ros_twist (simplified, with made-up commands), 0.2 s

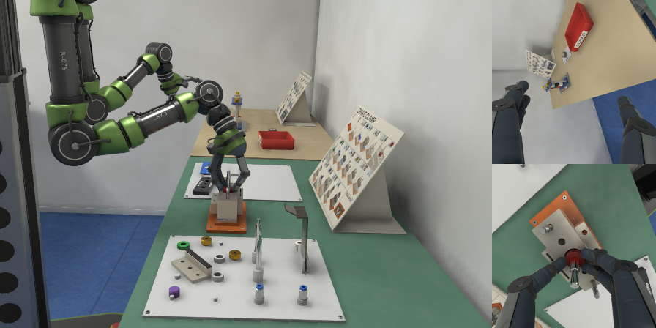R 461 -211 892, 0 0 -100, -71 71 0, 20, tips 0 -19 145, 12 18 146, -12 18 146. L 468 491 1026, 71 50 -50, -41 -28 -87, 126, tips 0 75 145, 12 -74 147, -12 -74 147. Base. Camera 188 -1301 1282, 27 92 -28, 96 -27 4

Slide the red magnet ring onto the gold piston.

right_twist: {linear: {x: 0.003, y: -0.003, z: 0.002}, angular: {x: 0.00, y: 0.00, z: 0.00}}
right_gripper: {position: 0.020}
right_thumb: {thumb_x: 0.000, thumb_y: -0.030, thumb_z: 0.005}
right_index: {index_x: 0.000, index_y: 0.032, index_z: 0.008}
right_middle: {middle_x: 0.000, middle_y: 0.025, middle_z: 0.005}
left_twist: {linear: {x: 0.000, y: 0.000, z: 0.000}, angular: {x: 0.00, y: 0.00, z: 0.00}}
left_gripper: {position: 0.126}
left_thumb: {thumb_x: 0.000, thumb_y: 0.000, thumb_z: 0.000}
left_index: {index_x: 0.000, index_y: 0.000, index_z: 0.000}
left_middle: {middle_x: 0.000, middle_y: 0.000, middle_z: 0.000}
cmd_vel: {linear: {x: 0.000, y: 0.000}, angular: {z: 0.00}}
